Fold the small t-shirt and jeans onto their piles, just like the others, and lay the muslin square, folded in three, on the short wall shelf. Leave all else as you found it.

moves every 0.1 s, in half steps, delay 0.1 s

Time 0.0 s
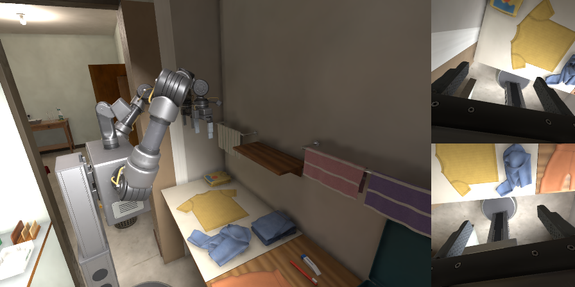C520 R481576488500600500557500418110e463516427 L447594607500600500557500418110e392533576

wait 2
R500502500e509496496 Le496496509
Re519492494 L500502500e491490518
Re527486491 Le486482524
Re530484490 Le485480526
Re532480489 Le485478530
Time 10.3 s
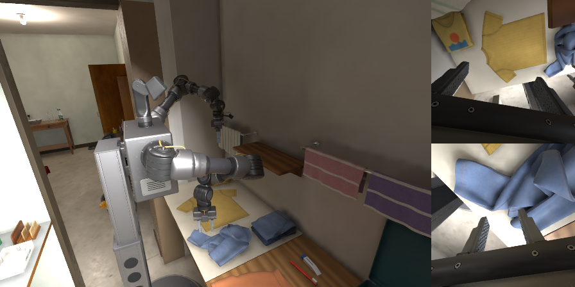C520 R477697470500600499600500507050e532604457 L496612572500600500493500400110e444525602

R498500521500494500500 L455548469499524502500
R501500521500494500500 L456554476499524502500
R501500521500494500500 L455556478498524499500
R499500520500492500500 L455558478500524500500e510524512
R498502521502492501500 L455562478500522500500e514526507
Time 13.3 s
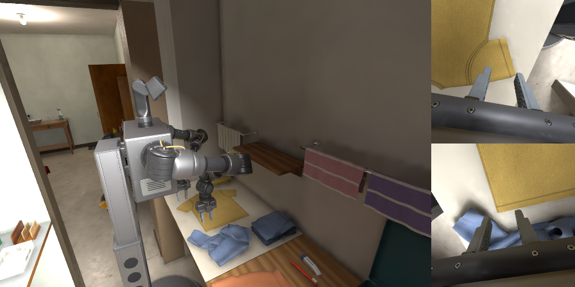C520 R476707500500600500590501544040e522608472 L433704548500600500412500453040e461616601

R503504504 L487512500e484518501
L494504499500502500500e496508500
Le501500498
hold
hold
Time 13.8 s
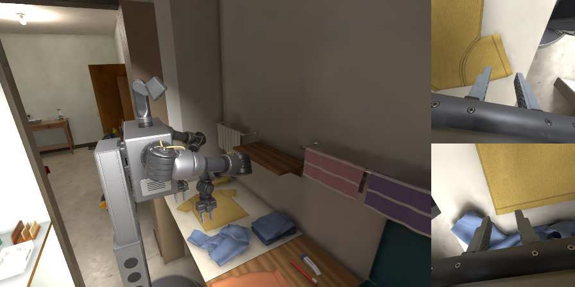C520 R477707500500600500589501545040e522608472 L431705548500600500411500455040e459618601

R500508500 L499510502e480512508
R502516501501500498503 L500520504e462522519
R502526501 L499530506e450528529
R502532501500500500495 L498536508e439532532
R503536499500500500500 L497540510e436532530
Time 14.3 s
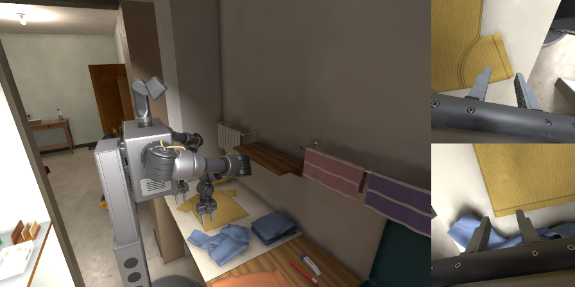C520 R477712501500600500589500545043e521611472 L431710549499600500411499455040e451623606

R504536500e495542479 L499542511501500498500e442526527
R503532499 L500536509
R502528496 L502530505
R501522498 L501524503
R501520498 L499520502
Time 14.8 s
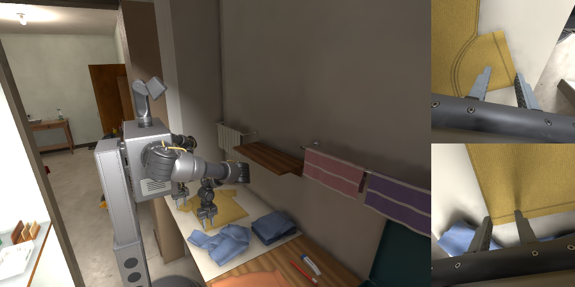C520 R478719500500600500589500545038e520619469 L431719550500600501411500455040e441628610

R500516500 L498516499
R500514500 L501514498
R500512500 L501512498
R501510498 L500508500
hold
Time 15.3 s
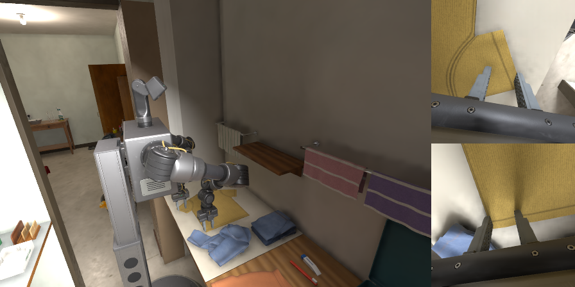C520 R478722500501600500589499545038e519621468 L431722550500600501411500455040e438629610

hold
hold
L500508500
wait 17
R500506500 L500504500
R500502500499500502497 L500500500500498500497
R500500500 L502500501
R502500501 L502500501
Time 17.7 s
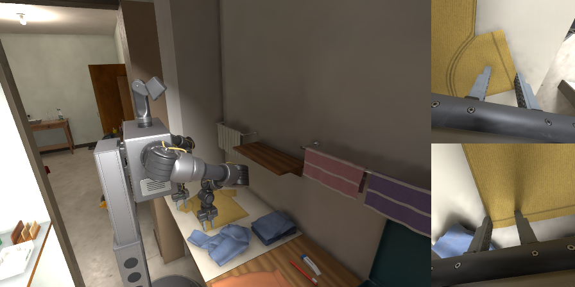C520 R478722500500600500589500545038e519621468 L431721550500600500411500455037e438629610

R500502500500500500500
R500502500500500500495 L500500500500500500496
R500502500 L502500501
R504502502500500500493 L504500500500500500492
R505502503 L506500501
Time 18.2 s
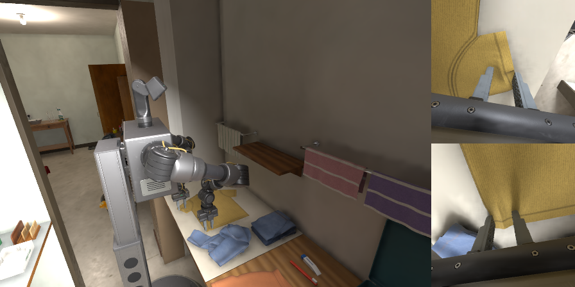C520 R478722501500600500589500545024e519620468 L431721551500600500411500454026e439629611

R505500503500500500493 L508500502500500500493
R505502503 L507500504
R507502504500500500494 L507500504500500500492
R507502504 L506500505
R507502504500500500497 L506500505500500500497
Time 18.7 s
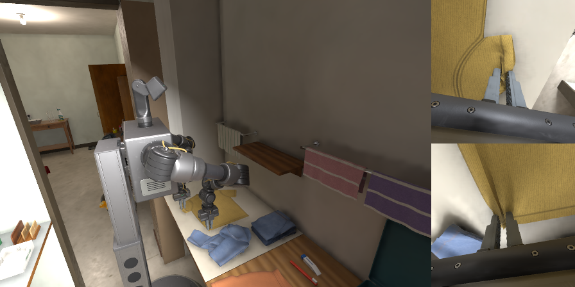C520 R479721501501600500589499545010e519620468 L433721551500600500411500454010e439628611

R507502504 L507500504
R507502504 L505500503500500500495
R507500504 L506500501
L505500503
R504500502500500500495
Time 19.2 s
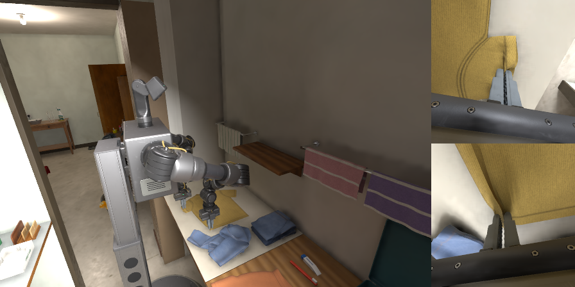C520 R481721502500600500589500545006e520620468 L434721552500600500411500454002e439627611

L502500501
hold
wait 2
L502502501
hold
hold
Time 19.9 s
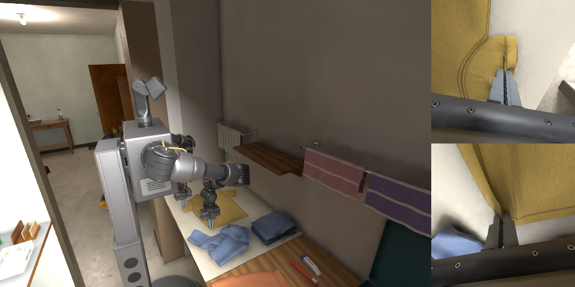C520 R481721502500600500589500545004e520619468 L435721552500600500411500455002e439627612

hold
R503502499
hold
hold
R500500500
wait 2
R502496501498500504500 L509488504499500502500
R504490502496500507500 L518474509497500505500
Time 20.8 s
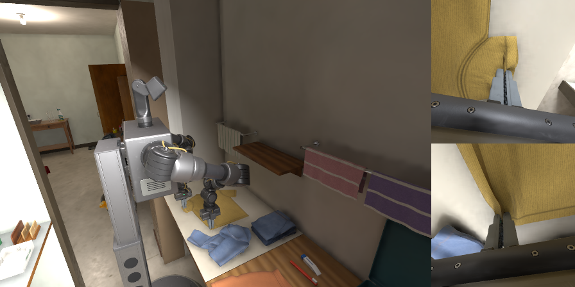C520 R481721502500600500589500545004e520619468 L435721553500600500411500454002e439626612

R507484504496500509500 L530458515496500509500
R510482503494500513500 L537450516494500513500
R512480504493500514500 L542446519493500514500
R511478505492502516500 L541444521492500516500e526430515
R511480505492500516500 L541446521492500516500
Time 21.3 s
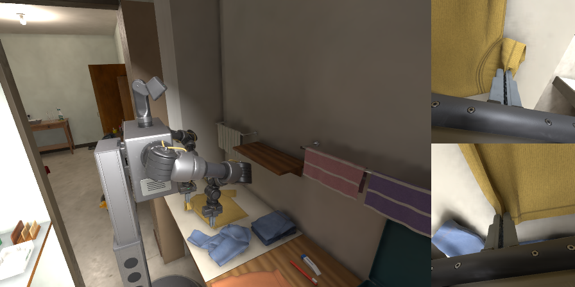C520 R483717503491599495589510545004e523616466 L443710556491600495411490455002e445613616

R511482505492500516500 L540448522491502518500
R511484505491500518500 L542450523491500518500
R513484506490500520500 L544450524490500520500
R514488507490500520500 L544460524492500521500
R514490507490500520500 L545472522492500521500
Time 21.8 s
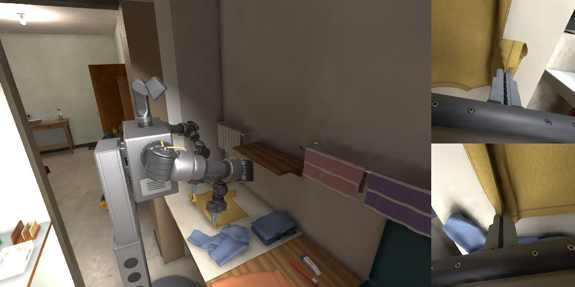C520 R486713505476596488586527543004e524613467 L453698562476596488414473456002e448599618

R513496506491500518500 L543492521490500520500
R513500504491500518500 L541508521490500520500
R512506504490500520500 L539526520490500520500
R513508506490500520500 L539538520491500518500
R511510505490500520500 L540544518492500516500
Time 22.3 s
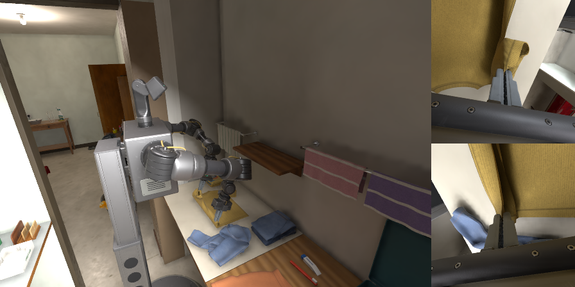C520 R489713506461590480580544541004e520614471 L463698567460590480420456459002e455600613

R512510504491500518500 L538546519492500516500
R510512503492500516500 L536546518492500516500
R510512503493500514500 L536546518493500514500
R508514502491500513500 L535548515495500515500
R506512505494500513500 L534548517496500513500
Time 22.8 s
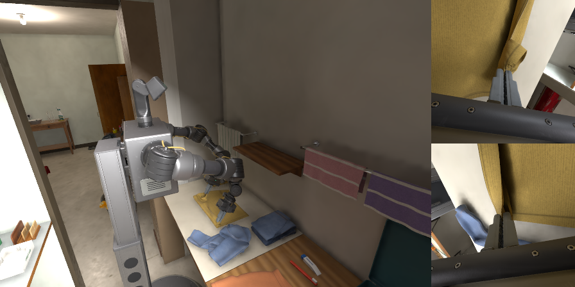C520 R492715507449582474573557537004e510618481 L473710572449582473427442463002e467610598

R504508506496500509500 L529542514495500511500
R504504504497500505500 L523532512496500507500
R502502501498500504500 L515518505
hold
R500500500
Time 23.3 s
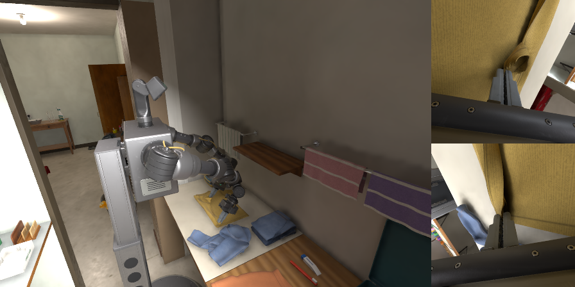C520 R493717508444578472569563535003e502621487 L478717574443577471432436465002e474619580

L499500502
hold
hold
hold
hold
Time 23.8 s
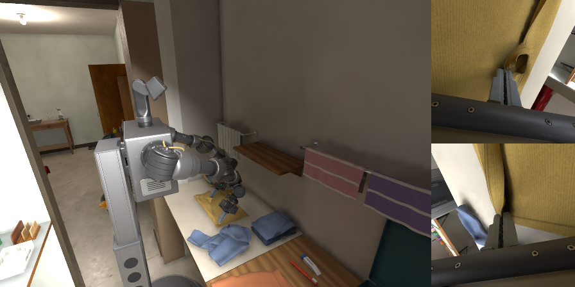C520 R493717508444578472569563535003e502621487 L478717575443577471432436465002e474619580

hold
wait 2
R501500498504500493514e529488483 L498500499504500493515
R501500498507500486511e556480463 L500500500507502486512
R504498502512500477500 L503496504512500477500
R504496504514498471504 L507494504514500471515
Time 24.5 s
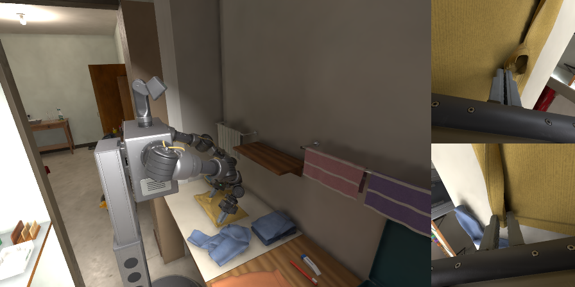C520 R493717508448582474573558537017e510618481 L478718575447581474428441464013e470616590

R509494504516500468500 L509494504516500468500e452462583
R509498504516500468513 L508496502516500468510
R509502504515500470500 L510500503515500470500
R510504507516500472505 L513502504512498470505
R513504509515500474500 L518504509512500472500
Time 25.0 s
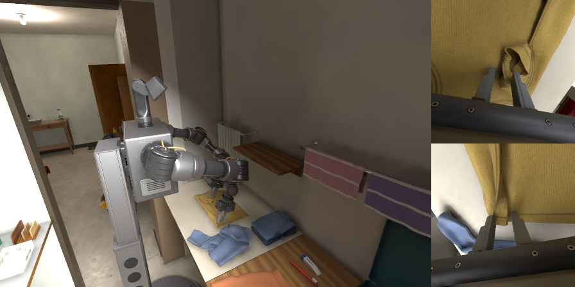C520 R495717509472595485585531543032e521615470 L480717576470594486416467457033e459610606

R518502509512500475500 L521502511511500474500
R521502508512500477500 L525502512512500477500
R521502506511500479500 L527502513511500479500
R521502508508500484500 L530502515508500484500
R523500512506500487505 L534500517506500487505
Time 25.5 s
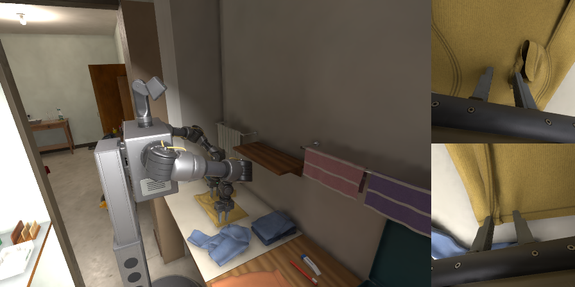C520 R500718511492600496589509545032e523614467 L486718578490599495411489455033e455609610

R527500513505500489500 L538498519505500489500
R530500515504500491500 L541498521505500489500
R529498514504500491500 L538498519504500491497
R527496513504500491500 L532496516504500491500
R523488512504504491500 L523486512504496491500
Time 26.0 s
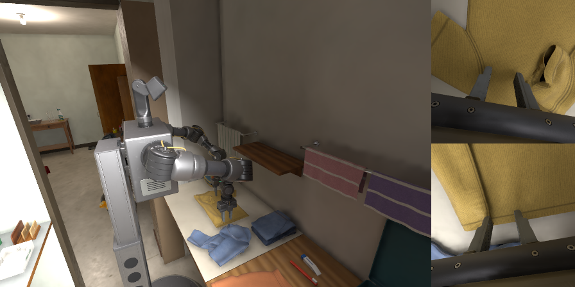C520 R506717515500600500589500545037e523613468 L495717583499600499411498455035e457608609

R521478511504510491500 L518472509505490489500e496478512
R520460510507516490500 L514454507505484489500
R518448509507522490504 L510440507504478488504
R516438508507524490500e517462493 L510430507504476488500
R512438508507524490500e514460498 L507432508503474490505
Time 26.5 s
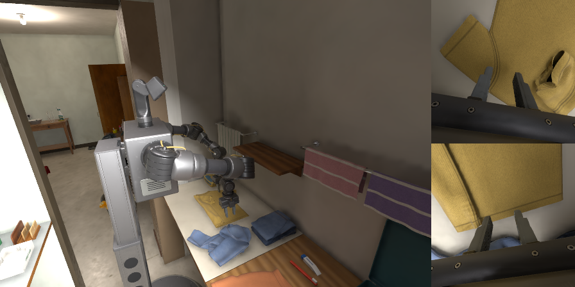C520 R512709517508600504594491534037e526607466 L499708585508600504417508445039e454601613

R511446505506522492500e512464499 L509442504502478492500
R509458504504518496500 L505456503501484494500
R507476504 L504474500502492496500
hold
R500498500500500500503
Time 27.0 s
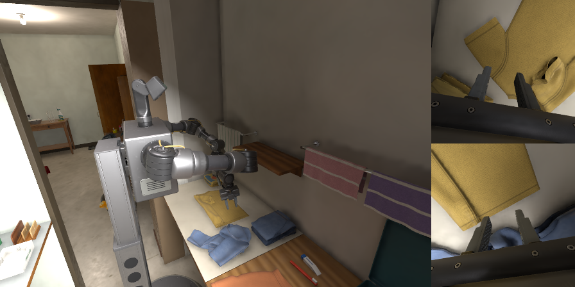C520 R514699519513599507597485520041e528602466 L501696586513599507426514434040e452596616

hold
R500500500
hold
R500500500500500500503
R500500500500500500503
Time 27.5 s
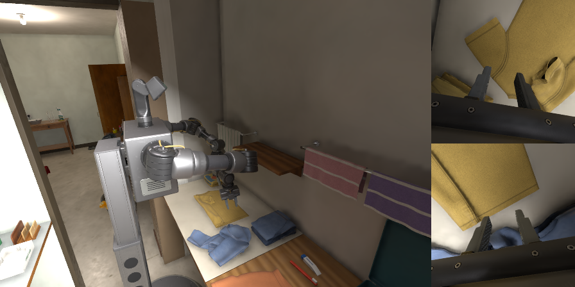C520 R514699519514599507597485520044e528602466 L501696586512599507426514434040e452596616

R500500500500500500496
hold
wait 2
R502500501500498500500 L481506488498504504493
R505500503 L462514477497510505482
R511500505497496501500 L440522463496516509500
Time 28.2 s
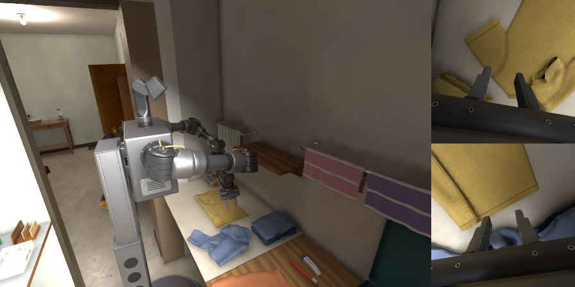C520 R514699519513599507597485520040e528602466 L499697585511599506425512435029e452597616

R513500506496494503500 L428526457495518511489
R514500507496492503500 L420530454494520513500e493518501
R515502505498492504500 L423532453494520513496
R515502505498492504500 L434534458497518510500
R517502506498492504500 L445536466498514508500
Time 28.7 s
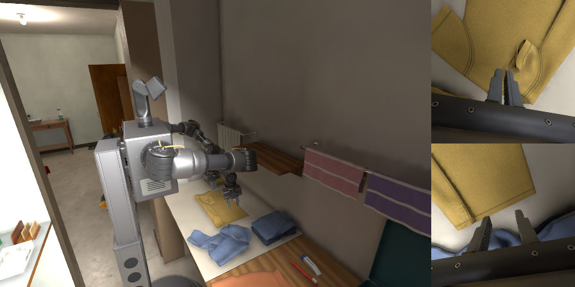C520 R517699521511599505596488526040e528601467 L481704574503600500415503447005e450602616

R513502509496492503500 L461540476498510504500
R512504508496492503500 L469546482499506502495
R511504505496492503500 L475550488500504500500
R511504505499490502500 L480548490500504500500
R512504504499492502500 L487538491
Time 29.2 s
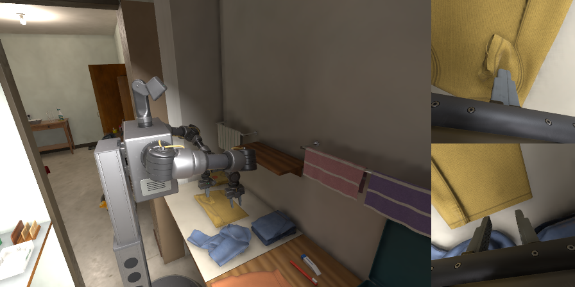C520 R521700522508600503594491533040e527601468 L473715569500600500411500453000e448611614

R511504505499492502500 L492528494500502500500
R509504504498494504500 L500514500
R509504504 L505506507
R509506504499498502500 L517500515
R507506504499498502500 L525500521e506488501
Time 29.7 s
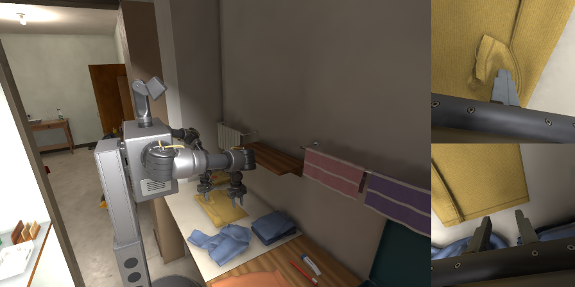C520 R523701523506600503592494538040e526601470 L472720569500600500411500455000e448614613

R507506504 L533498528e508484502
R508506502500498500500 L537500534
R507506504500496500500 L540500536
R505506503 L542500537
R507506504499498502500 L545500536
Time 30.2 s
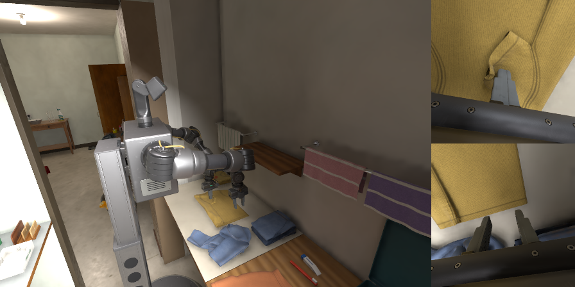C520 R525703524505600503591495540040e525602471 L481720577500600500411500455000e450611613

R507506504 L546500534
R509506504499498502500 L543500530
R509506504499498502500 L541498525500500500514
R511506505499498502500 L540490522501500498507
R513506506499498502503 L541480521503500495512
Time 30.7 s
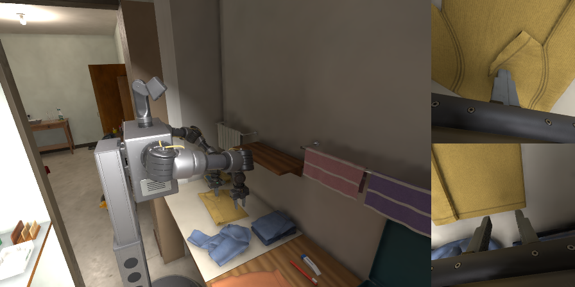C520 R526705525503600501591497542040e524603472 L491720584500600500411500455009e453610611

R513508506499496502500 L542464523504500491500e509470504
R511512505499496502495 L541452521505500489511e507462508
R510512503499496502500 L539440520506500487500
R508512502499498502500 L533440514506500487506
R506508501499498502500 L528448512505500489500
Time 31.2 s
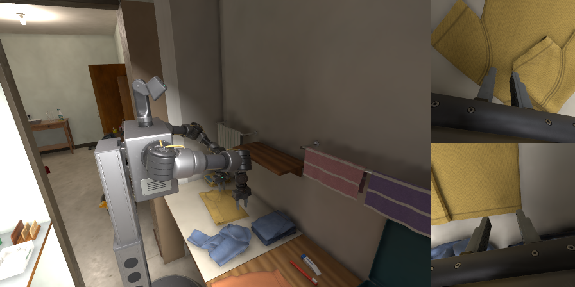C520 R529707526501600501590499544038e521605475 L501709590508600504411509455030e454601613

R505506503 L522460509504500493500
L514476507502500496500
R502502501
hold
hold
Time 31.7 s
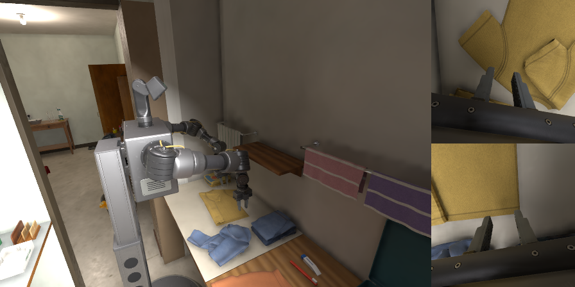C520 R530708527501600500589499545038e520606476 L505702591513599506412514455030e454598614

R499510497499504502500 L498516499498504504500
R502522496499508502500 L498534499497508510500
R503534495499512502500 L497554501496512513500
R506538496500514500500 L499562502495512515500
R504538497500512500500 L495562502496510513500
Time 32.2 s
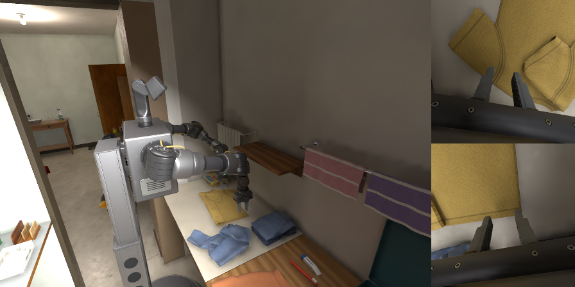C520 R531714526499600500592501539038e518610477 L504711591505600502408506461030e457604610

R503532499500508500500 L498554499495508511500
R504526500 L498540499497506505500
R506522501 L498528499
R505518503 L498516499
R504512502 L498512499
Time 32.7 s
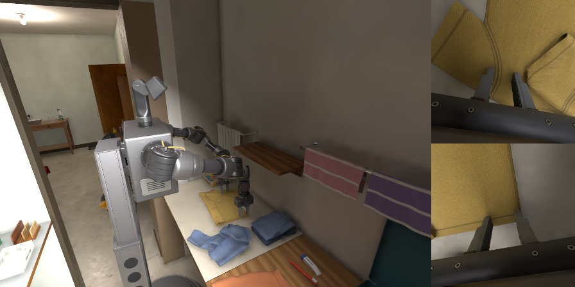C520 R532721526499600500594501535038e512616480 L504721591500600500406500465030e460610605

R501506503 L495506497500498500500
R496504503501498498497 L488502496500496500500e497496505
R492502503500496500500 L478500496500494500500
R489500504500494500500 L471500495500492500500
R486500506500490500500 L465500494500490500500
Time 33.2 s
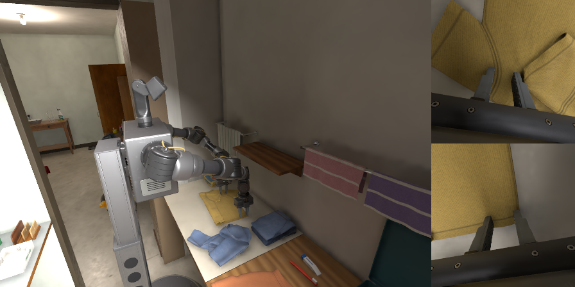C520 R531721527499600500593501537035e512617480 L500721590500600500408500461030e458610607

R483500507500488500500 L462500492500490500500
R482500504500488500500 L459500493500490500500
R482500504500490500500 L460500491500490500500
R485500504500490500505 L462500492500490500500
R487500504500492500500 L468502493500492500500
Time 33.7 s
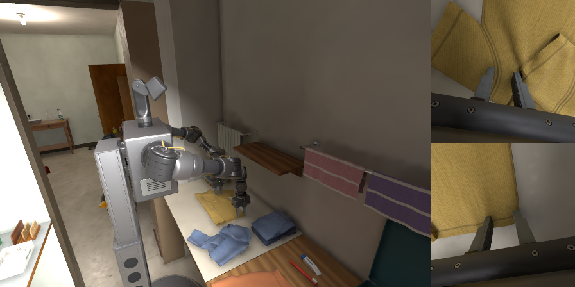C520 R527721528500600500589500546035e512616481 L491721588500600501411501454030e452610612

R492500503500494500500 L478502496499494502500
R494500504500496500496 L486498497499494502500
R497500501 L496488504
L506476510
L520464514
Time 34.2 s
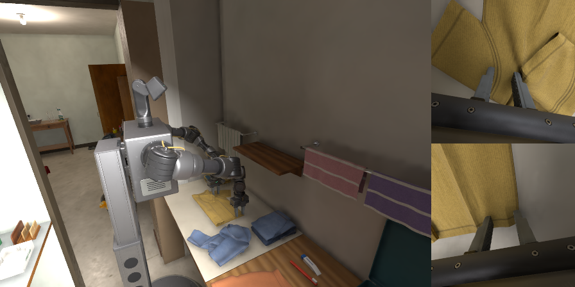C520 R526721529500600500587500549035e511616481 L488719589500600500413500450030e449609614

L528460516
L539470520e518472496
L548480524
R500500500500500500504 L556490530
L558492536
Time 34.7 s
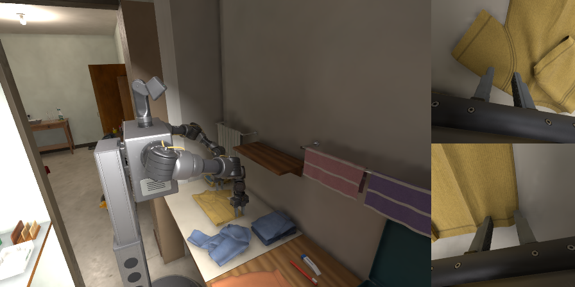C520 R526721529500600500587500549035e511616481 L498713594500600500413500450030e454605612

L553494533
R500500500500500500496 L543496526
L524498514
L511500505
hold
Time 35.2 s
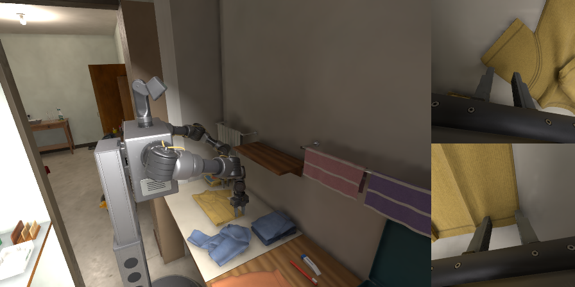C520 R526721529500600500587500549039e511616481 L507712600500600500413500450030e459605608

hold
hold
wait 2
L504512502
L509526504
R500500500500500500504 L513536506500502500500
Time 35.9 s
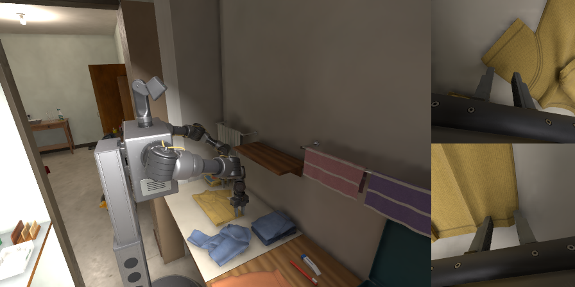C520 R526721529500600500587500549035e511616481 L507714600500600500413500450030e460607606

L513534506
L507530504
R500502500500500500496 L504522502
L499516502
L499510502
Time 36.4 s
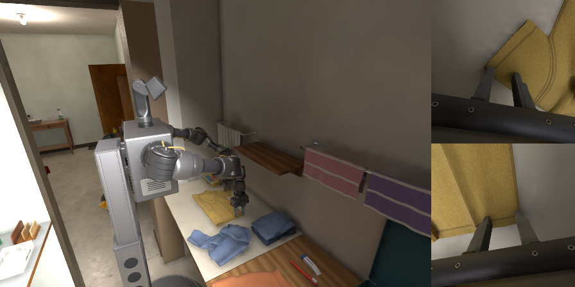C520 R526721529500600499587501549039e511616481 L509721601500600500413500451030e462612602

L500506500
hold
R498502499500500500497 L500504500500500500497
hold
hold
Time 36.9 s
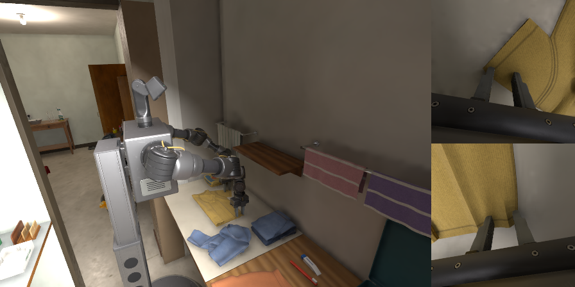C520 R525721529500600500587500549032e511616481 L509722601500600500413500451027e462612602

L498504499
R500500500500500500496 L498504499500500500495
R498500499 L496504500
R497502496500500500490 L496504500500500500493
R497502496500500500490 L494504499
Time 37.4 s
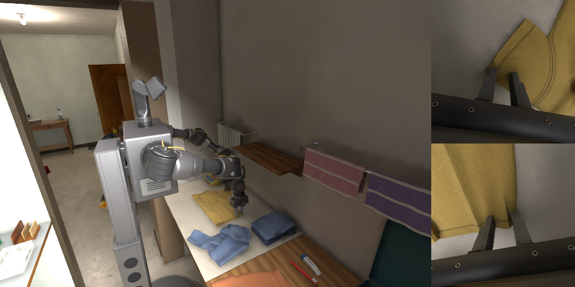C520 R525721528500600499587500549018e512616481 L509722601500600500413500451016e461612602

R498500499500500500494 L496504498500500500494
R496500498 L495504497
R496502498500500500495 L494504499500500500497
R496502498 L494504499
R498500499500500500495 L496504500500500500495
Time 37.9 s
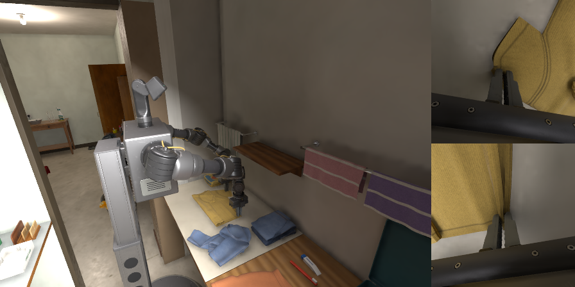C520 R524721528500600500587500549006e512616480 L508722601501600500413501451005e461612603

R496500498 L496504498
R498502499
hold
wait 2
L496504498
hold
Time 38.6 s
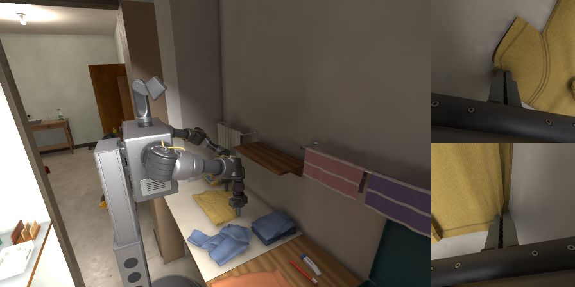C520 R524721528500600500587500549003e513616480 L507722600501600500413501451002e460612604

hold
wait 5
R496498498502500496500 L489492495501500498500
R495492497503500495500 L482478491503500495500
R494486495504500491500 L473462487504500491500e466464546
R493482496506500487500 L468452484505500489500
